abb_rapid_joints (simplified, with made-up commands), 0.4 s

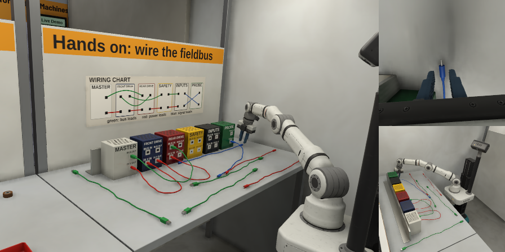R joints 40 63 29 5 76 55, 678 -491 40, 20 -6 -98, -97 9 -21, 26. Torso joints 382. Base. Camera -142 1169 510, 59 -78 -21, -79 -61 6
MoveAbsJ [39.9,63.4,29.0,5.2,76.3,55.0], v10, fine, tool0;
g_MoveTo 25.8;
Set_torso [381.7];
Set_base [0.0,0.0,0.0];

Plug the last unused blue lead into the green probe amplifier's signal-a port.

MoveAbsJ [39.8,64.1,28.8,5.2,75.8,54.9], v20, fine, tool0;
